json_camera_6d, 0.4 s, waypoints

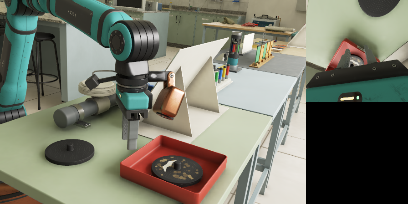R -55 85 699, -7 94 33, -31 -33 89, 42. Camera 386, 7 -94 -33
{"arm": {"position": [-0.055, 0.085, 0.699], "rotation": [-0.949, 0.039, -0.312, -0.307, -0.334, 0.891], "gripper": 0.042}}

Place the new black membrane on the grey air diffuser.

{"arm": {"position": [-0.205, 0.068, 0.742], "rotation": [-0.949, 0.035, -0.314, -0.307, -0.336, 0.891], "gripper": 0.042}}
